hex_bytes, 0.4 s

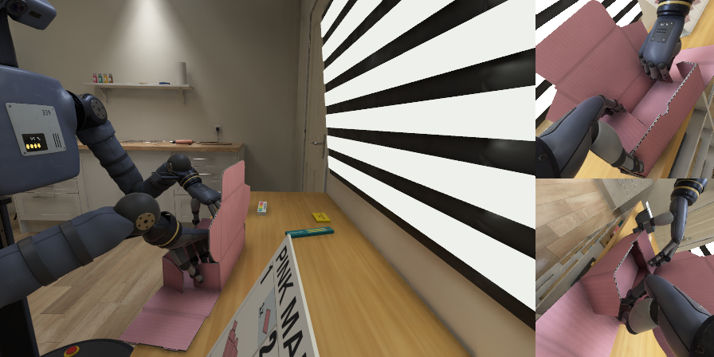R -145 339 509, 42 91 -3, 9 -1 100, 0, tips 15 36 123, 21 48 125, 6 47 123, -13 46 121, -27 49 110. L -165 304 687, 17 98 -11, -83 20 52, 96, tips 15 9 123, 21 -97 126, 4 -107 125, -13 -107 122, -28 -104 102. Base. Camera 376, 0 22 98, 100 -2 0

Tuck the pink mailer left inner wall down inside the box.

800800800800800800FFF8008008008008008008008008008008008008008008008138068B263F7FE7FC00080D8027F98037907E7800800800800800800800800800800800800
